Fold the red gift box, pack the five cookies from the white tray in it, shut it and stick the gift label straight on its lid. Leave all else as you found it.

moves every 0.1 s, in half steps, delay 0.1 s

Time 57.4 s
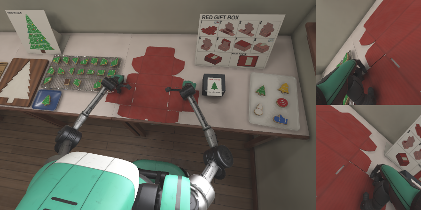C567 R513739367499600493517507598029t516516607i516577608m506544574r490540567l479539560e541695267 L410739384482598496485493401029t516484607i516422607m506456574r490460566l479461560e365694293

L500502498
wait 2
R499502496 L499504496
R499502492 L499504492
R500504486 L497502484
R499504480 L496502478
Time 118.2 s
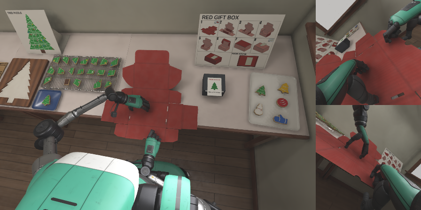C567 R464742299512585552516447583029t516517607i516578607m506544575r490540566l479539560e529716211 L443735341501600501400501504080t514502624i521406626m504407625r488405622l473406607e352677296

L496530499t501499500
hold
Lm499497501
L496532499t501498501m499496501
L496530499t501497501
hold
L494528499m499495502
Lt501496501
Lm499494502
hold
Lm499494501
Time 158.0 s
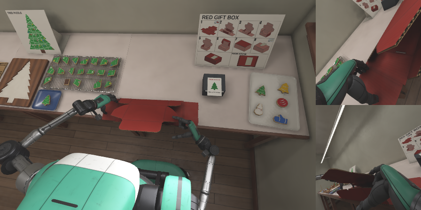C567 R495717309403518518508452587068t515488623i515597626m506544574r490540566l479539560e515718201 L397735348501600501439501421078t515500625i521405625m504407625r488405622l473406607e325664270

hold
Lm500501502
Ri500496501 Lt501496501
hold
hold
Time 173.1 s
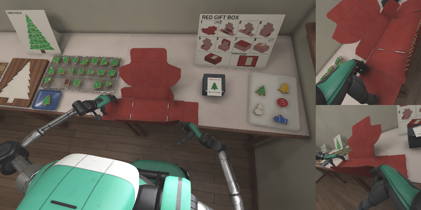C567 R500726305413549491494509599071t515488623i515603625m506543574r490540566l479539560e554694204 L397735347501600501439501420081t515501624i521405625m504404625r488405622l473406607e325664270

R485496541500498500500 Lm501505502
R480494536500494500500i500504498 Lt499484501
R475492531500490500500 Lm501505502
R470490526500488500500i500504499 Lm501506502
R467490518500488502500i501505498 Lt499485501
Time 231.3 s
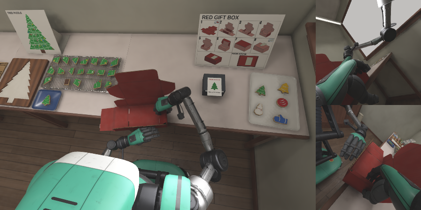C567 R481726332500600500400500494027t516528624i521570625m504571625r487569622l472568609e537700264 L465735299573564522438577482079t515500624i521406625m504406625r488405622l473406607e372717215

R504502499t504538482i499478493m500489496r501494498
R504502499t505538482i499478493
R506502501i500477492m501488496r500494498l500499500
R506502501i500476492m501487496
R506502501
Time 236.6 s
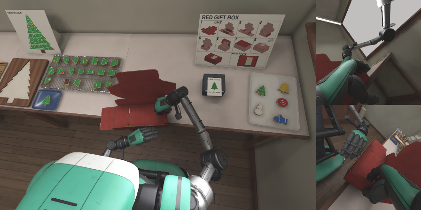C567 R481727332506600501400506495024t516529624i521567625m504567624r488565621l472567609e537700265 L464735299573564522438577482079t515500624i521406625m504406625r488405622l473406607e372717215

R499504494497504509500t500499500i500501500m500502500r500502500l500502500
R499506494t501500499i500502500m500503500r500502499l500503500
R499508496498502502500t501500499i500502500r500502500l500503500 Ll499498499
R500510500t501501499
R500510502
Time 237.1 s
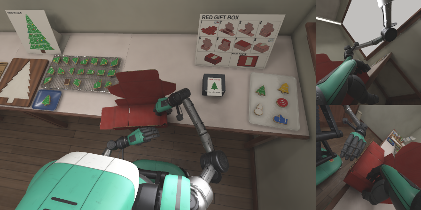C567 R481728331502600499400502498030t516525623i521570625m504571624r488568621l472570609e537701263 L464735299573564522438577482079t515500624i521406625m504406625r488405622l473406607e372717215

R500512500t499498501i500502501m500500501r500501500l500502500 Ll499498499
R502512500t499503500i500499500m500501501l500499500
R502512500t500510498i500495499m500499500r500499500
R502510500t501516496i500492498m500497499r500499500 Ll499497499
R500512500t501511497i500494499
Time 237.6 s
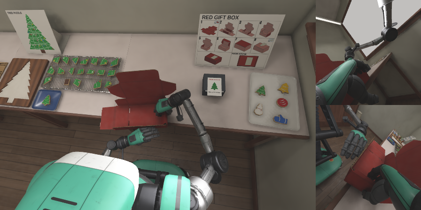C567 R481730331502600499400502498027t515528623i521570625m504571624r488569621l472570609e537701263 L465735299573564522438577482079t515500624i521406625m504406625r488405622l473407608e372717215

R498512500t501509499r500498500l501499500
R496514501t500506499i500497500
R498514500t500506499
R498512500t500504499i500499500m500501501 Ll499499500
R500510500t500503500i499500500r500500501
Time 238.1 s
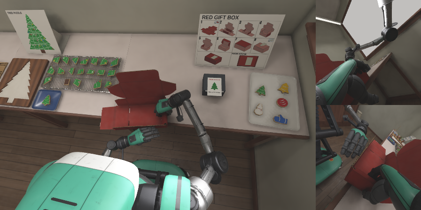C567 R481732331502600499400501498028t515527624i521569625m504570624r487568621l473569609e537702262 L465735299573564522438577482079t515500624i521406625m504406625r488405622l473405607e372717215

R500510500t500502500i500501500m500501501
Rt500501500m500501500r500499500
hold
Rt501500500 Ll499498499
Rt501504499i500498500m500499500
R504502501t502518495i500491498m500495499r500497499 Ll498498499
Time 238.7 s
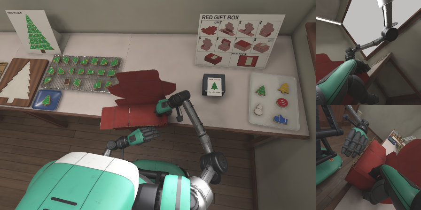C567 R481733331502600499400501498031t515525624i521571625m504572625r487569622l473569609e537702262 L464735299573564522438577482079t515500624i521406625m504406625r488405622l473405607e372717215

R506502501t503532488i499484496m501491498r500495499
R506502501t505540481i499479493m501489496r501493498 Ll498497499
R504500499t505536482i499479493m501489496r501493498
R504498499t504535483i499477493m500488496r501492498l500498500
R504498499i499476492m500488496 Ll499498499
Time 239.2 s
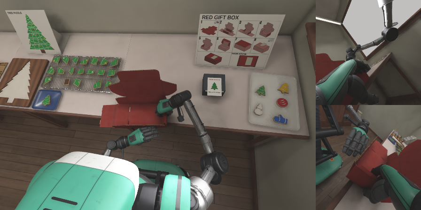C567 R482733331502600499400501498021t517533622i520569625m504569624r488567621l473568609e538702262 L464735299573564522438577482079t515500624i521406625m504406625r488405622l472403606e372717215

R506498501
R504500501 Ll501501500
R502500502 Ll501501500
hold
hold
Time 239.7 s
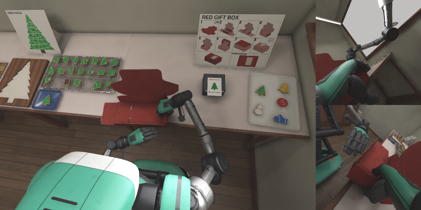C567 R483733331502600499400502498020t517533623i519568625m504567624r488565621l473567609e538702262 L464735299573564522438577482079t515500624i521406625m504406625r488405622l473408608e372717215

Ll499497499
hold
hold
hold
hold
Rt502534483i501477492r500494498
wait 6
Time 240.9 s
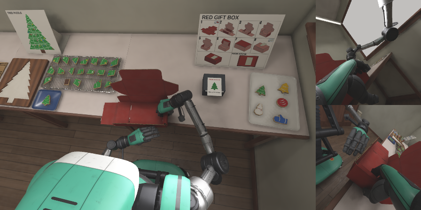C567 R483733332502600499400502498020t517532623i521568625m504567624r487565621l473567609e538702262 L464735299573564522438577482079t515500624i521406625m504406625r488405622l472404607e372717215

R501498496
Rt501534483
hold
hold
L497488494
L492474491
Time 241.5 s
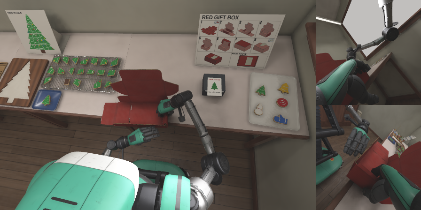C567 R483733331502600499400502498020t517533623i521568625m504567624r487565621l473567609e538702261 L464735299573564522438577482079t515500624i521406625m504406625r488405622l472404607e372717215

L482456491499502506500
Rt500534484r501494498 L471442495498504513500
L461432499498506521500
L456430504497508527500e456496540
L457436510495510529500
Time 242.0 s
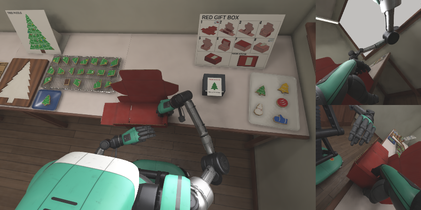C567 R483733331502600499400502498020t517532623i521568625m504567624r488565621l473567609e538702261 L457721297566573518429569483079t515500624i521406625m504406625r488405622l472404607e361715220

L462444515495510529500
L471456521495510529500
L480466528495510529500
L484474537495508531500
L484478546495508531500
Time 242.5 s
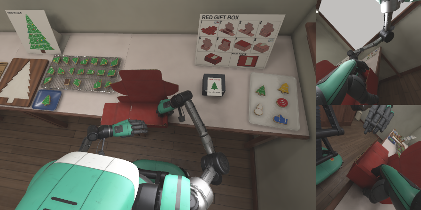C567 R483733331502600499400502498020t517532623i521568625m504567624r488565621l473567609e538702261 L448710302545589510412546488079t515500624i521406625m504406625r488405622l472404607e356715244

L483480554495510529500
L486484557495510529500
L490490559495508529500e523474599
Rt499534484 L494498560497508527500
L497512565496506523500
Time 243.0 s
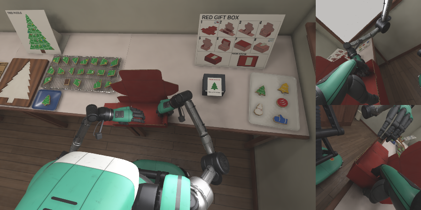C567 R483733331502600499400502498020t517532623i521568625m504567624r488565621l473567609e538702261 L444706317519598503402519494079t515500624i521406625m504406625r488405622l472404607e361709272

L498526569497506519500
L499540565499506518500
L502548557499506516500
L502554536500504512500
L501558518
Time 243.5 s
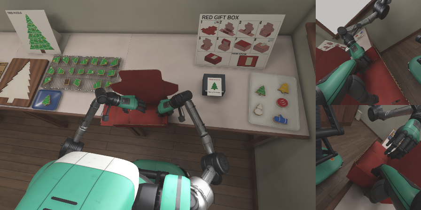C567 R483733331502600499400502498020t516532623i521568625m504567624r488565621l473567609e538702261 L443715332503600500400503499079t515500624i521406625m504406625r488405622l472404607e366705282

L499564508500500502500
L499566508
L501554506
L502540502
L500520500
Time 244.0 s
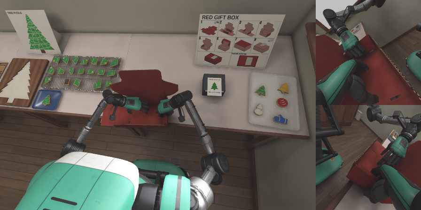C567 R483733331502600499400502498020t516532623i521568625m504567624r488565621l473567609e538702261 L443731336500600499400500500079t515500624i521406625m504406625r488405622l472404607e367707279

hold
hold
hold
L500506498
L500516498
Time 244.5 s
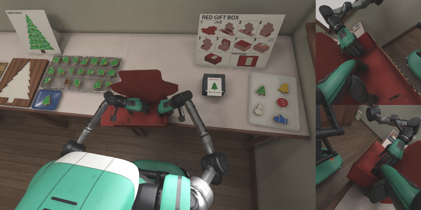C567 R483733331502600499400502498020t516532623i521568625m504567624r488565621l473567609e538702261 L443734336500600500400500500079t515500624i521406625m504406625r488405622l472404607e366708278

L500520500
L500518500
L500522500
L498526500
L496528501
Lm499498502
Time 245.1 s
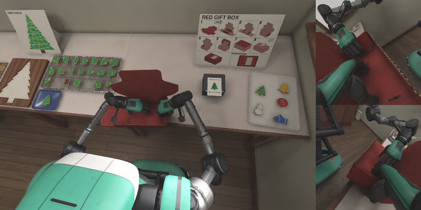C567 R483733331502600499400502498020t515532623i521568625m504567624r488565621l473567609e538702261 L444735336501600501400501500080t515502624i521406626m505408625r488405622l472404607e367708278

Lt500498501m499497502
hold
L496530501
Lt500497501m498496502
Lm498495502
hold
Lt500496500m498494502
hold
Lm498493502
hold
R502498500 Lt500496501m497493502
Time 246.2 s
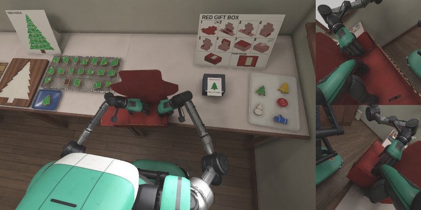C567 R483733331502600499400502498020t515532623i521567625m504567624r488565621l473567609e538702261 L443735336501600501400501500080t515502624i521406626m505407625r488405622l472404607e366708278

R506498501
R508498501 Lt499495501m497492502
R510498500t500533484r500493497
R512500500 L498530500
R513500502 L498530500m497493501
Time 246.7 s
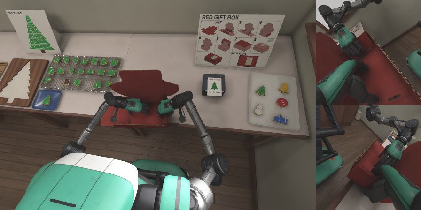C567 R484733331501600499400501498019t515534623i521568625m504567624r487565621l473567609e538702261 L443735336501600501400501500079t515500625i521406626m504406626r488405622l472404607e366708278

R514500502t500531485m501489496 Lt500497500
R516500501 Lt500498500
R517498503
R515498504 Lt501501500m497497501
R517498505 Lt501502500m497498501
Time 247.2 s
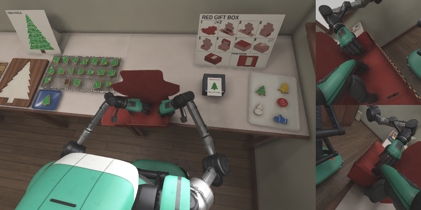C567 R485733330501600499400501498019t515534623i521569625m504568625r487566621l473567609e539701260 L444735336501600501400501500077t514496625i521406626m504402626r488405622l472404607e367708278

Lt501504500m497499501
R515498504 Lt502505500m497500501
Lt502507500m498502501
hold
Lt502508499m498503500
R509498503 Lt502509499m498504500
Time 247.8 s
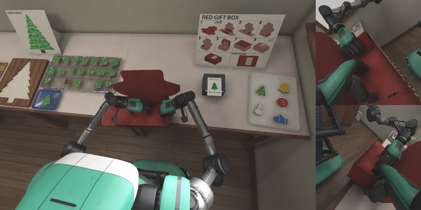C567 R486733331501600499400501498019t515535623i521569625m504568625r487566621l473567609e539701260 L444735336501600501400501500077t514496625i521406626m504402625r488405622l472404607e367708278

R502498502t500529486i499475491m501487495 Lt502510499
R498496502500500500500 Lt503510499m498505501
R500496502501500504500 Lt503510499
R500496502501500508500 Lt503510499m498504501
R502496502500500512500 Lt503510499m498504501
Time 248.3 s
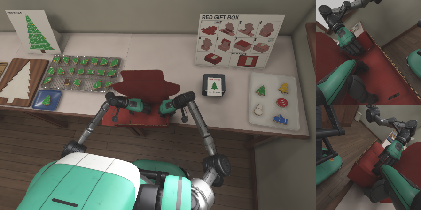C567 R486733330498600499400498498019t515534623i520568625m504567625r487565620l473567609e539702259 L445735336501600501400500501078t514499625i521406626m504404625r488405622l472404607e367708278

R502496502500500514500
R502496502500500514500 Lm499504502
R504496501500500514500 Lt502507499m499505502
R504496501500500514500 L490530502t502505499
R504496501500500512500 Lm499506502
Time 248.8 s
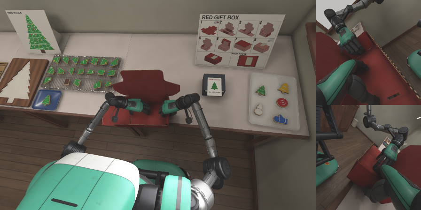C567 R486733330486599500401486498018t514534623i520567625m505567625r487565620l473567609e540703257 L444735336501600501400501500085t516505624i521405625m504404625r488405622l472404607e367708278

R505496503500500510500 Lt502503499
L488530500t501502499
Lt501501500m498507502
R502496502500500502500 Lt501500500
Lt501500500
Lt501499500m499509501
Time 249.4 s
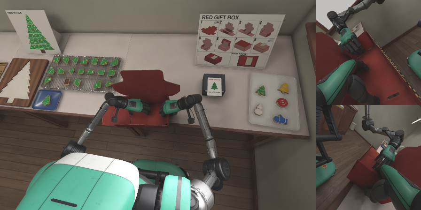C567 R486733330482598500402482497018t514534623i519567625m505567625r487565620l473567609e540704256 L444735336502600501400502500084t515504624i521405625m504403625r488405622l472404607e367708278

Rt503530486i501477491m500489495
Lt501498500m499510501
hold
Lt501497501m499511501
Lt501496501
Lm499512501
R500496502t501516495i500488497m500494498r501497499 Lt500495501m499512501
R496496503t500499500i500499500m500499500r500499500 Lt500494501m499513501
R496498503i500501500m500501500r500501500l500501500
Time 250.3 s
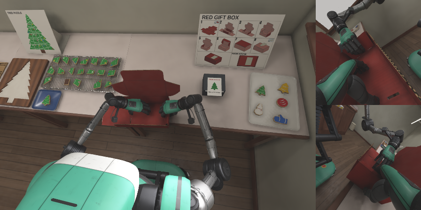C567 R486732330481598500402481498021t515532624i522568625m504567625r488566621l473567609e540704256 L444735336502600501400502500084t515504624i521405625m504403625r488405622l472404607e367708278

Rt500500499i500501500m500502500r500502500l500502500 Lt500493501m499514501
Rt500500499i500502499m500502499r500502500l500503500 Lt500492501
R499504504t500500499i500502499m500502499r500502500l500504500 L490532502
R499506504t500499500i500502500m500502500r500503500 Lt500491502m500515501
R498506502i500501500m500502500 Lt500490502
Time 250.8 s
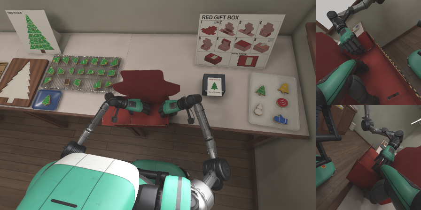C567 R486732330481598500402481497027t515530623i521572625m504571624r487569621l473571609e539704256 L444735336502600501400502500084t515504624i521405625m503403625r488405622l472404607e367708278

R498508502 Lm500516501
R499508504r500499500 L492532501t500490501
R501508504t501495501i499501500m500499501r500500501l500501500 Lt500489501
R501508504t501500500i499499500m500501500r500498501l500499500
R501508504t501506499i500496500m500499500 Lt500488501
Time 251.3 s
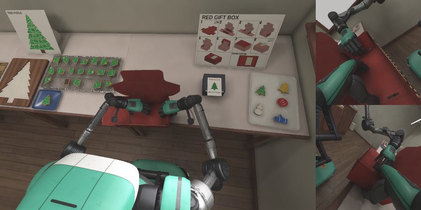C567 R485734330481598500402481497032t515526624i521574625m504573625r487571622l473572609e539704256 L444735336502600501400502500083t515503624i521405625m504405625r488405622l472404607e367708278

R501508504t501513497i500493499m500497499 Lm500515500
R501508504t501515496i500492498m500496499r500497499 Lt500487501m500515500
Rt501509498i500495499m500498500
R496506503t500504499i500497500l500499500 Lt500486501
Rt500501500i500499500
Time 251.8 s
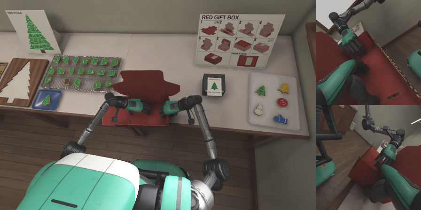C567 R486735330481598500402481497022t516533623i521570625m504570625r487568621l473571609e539704256 L444735336501600501400501500082t515504624i521405625m503406625r488405622l472404607e367708278

R496508503t500499500i500500501m500501500l500499500 Lt500485501
Rt500498501i500501500r500501500 Lt500485501m501514501
Rt500498501m500502500 Lt500484501
Rt500498501
Rt500497501i500501500 Lm500513501
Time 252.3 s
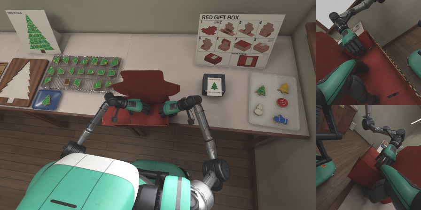C567 R486735330481598500402481497025t515531623i521571625m504571625r487569621l472570609e539704256 L444735336501600501400501500081t516502624i521405625m504406625r488405622l472404607e367708278

Rr500501500 Lt499484500
R499502504t500497501
R499500504 Lt499483501
R501498504 Lm501512501
R505498503
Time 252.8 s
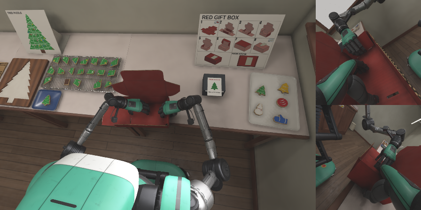C567 R486734330481598500402481497029t515529624i521573625m504572625r487570621l472570609e539704256 L444735336501600501400501500079t515501624i521405625m504406625r488405622l472404607e366708278

R507500503
R507500503t500495500i500497500m500498500r500501500l500503500
R509500503i500496500
R509502505r501501500
R509502505i500496500m500498500 Lm500511502
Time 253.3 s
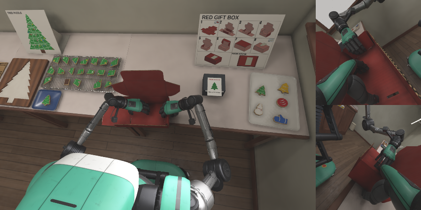C567 R487734330481598500402481497033t515524624i521572626m504571625r487571621l472572609e540704255 L444735336501600501400501499079t515501624i521405625m504406625r488405622l472404607e366708278

R511502504i500496500
R513502504
R515502504i500495499 Lm500511501
R515502504m499498500 Lt498486501
R501502504i499495499
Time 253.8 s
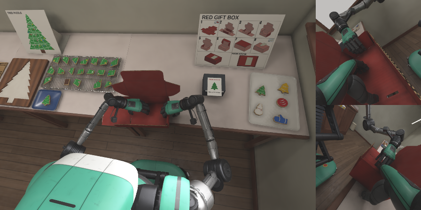C567 R489734330482598500402482497032t515524624i521571626m504571625r488571621l472573609e541703255 L443735336501600501400501499077t515498625i521405625m504406626r488405622l472404607e366708278

hold
Lt498488501
Ri500496499m501501500 Lt498488501m500510501
Lm500509501
hold
Ri500497499 Lt499489501m500508501
R501502504500502498500
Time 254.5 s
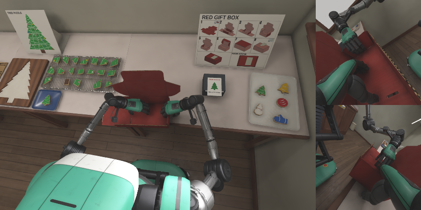C567 R489734330482598500402482497031t515524624i521569625m504570625r488571621l472573609e540704255 L444735336501600501400501499077t515499625i521405625m504407625r488405622l472404607e367708278

R501500504499502494500l501499500
R503498504501502492500 Lt499490500
R501498504500502490500i500498500 L494532501m500507500
R501498504500502488500
R501498504500502488500l500501500 Lm500506501
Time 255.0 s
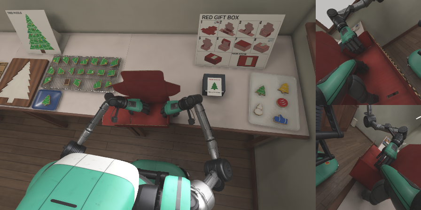C567 R489733330490599501401490499032t515524624i521570625m504570625r488571621l473572609e541703256 L444735336501600501400501500078t515499624i521405625m504407625r488405622l472404607e367708278

R503498504498500490500l499501500 Lt498491501m500506501
R503500504499500492500
R505500503499500492500
R505500503499500494500 Lm500505502
R505500505499500494500
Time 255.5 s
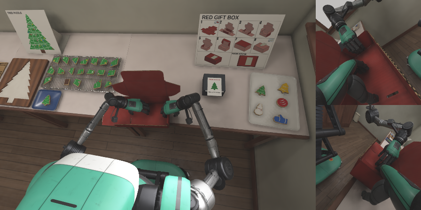C567 R490733330498600500400498499032t515524624i521570626m504571625r488571621l472573609e542701257 L444735336501600501400501499077t515499625i521405625m504407625r488405622l472404607e367708278

R505500505501500494500 Lt498492501
Lt498493500
R503500504500500498500i500496499 Lm500505501
Lt498494500m500504501
Ri500495498m500498499
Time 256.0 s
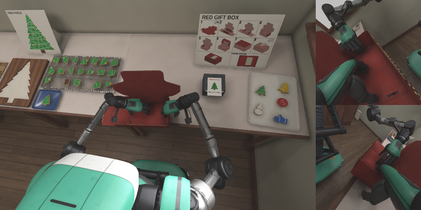C567 R491732330501600501400501499033t515524624i521572625m504572625r488571621l472573609e542701258 L444735336501600501400501499078t515499624i521405625m504407625r488405622l472404607e367708278

Lt498494501
Ri500494498
R503502504m499497499 Lt498495501
R503504504i500493499 Lm500503501
hold
R505506505m500497500 Lt498496500
R507508505i500493499 Lm500502502
Ri500492499 Lt498497500
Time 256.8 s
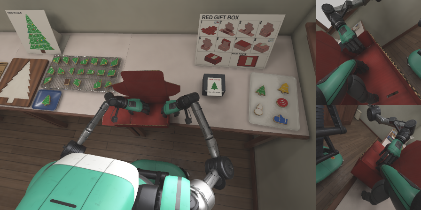C567 R491733330501600501400501499033t515524624i521572625m503571626r488571621l472573609e542701258 L444735336501600501400501499077t515499625i521405625m504407625r488405622l472404607e367708278

R509510503m501496499
hold
R509512505 Lt498498500m499502501
Ri500491499
R509512503i499491499 Lt498499500
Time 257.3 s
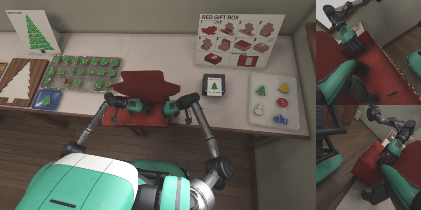C567 R491733330500600501400500499033t515524624i522572625m504571625r488571621l472573609e542701257 L443735336501600501400501499077t515499624i521405625m504406625r488405622l472404607e367708278

Lm500501501
Ri499490498 Lt498500500
hold
Rm500495499
R507508505
R503506506499500496500i500489498 Lt498501501m500500502
R501504508499500494500
R502504510499500494500
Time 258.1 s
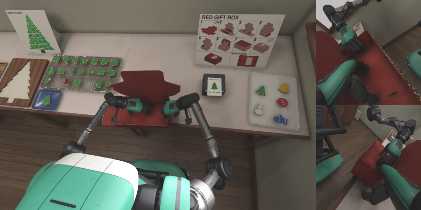C567 R490733330501600501400501499032t515524624i521571626m504570625r488571621l472573609e542701258 L444735336501600501400501499078t515499624i521405625m504407625r488405622l472404607e367708278

R502506512499500494500 Lt499502500
R504506511499500492500 Lt499502499m500499501
R504506513499502492500 Lm500498501
R504508513499502494500i499492498m500498500 Lt499503499
R504508513499500494500m500499500
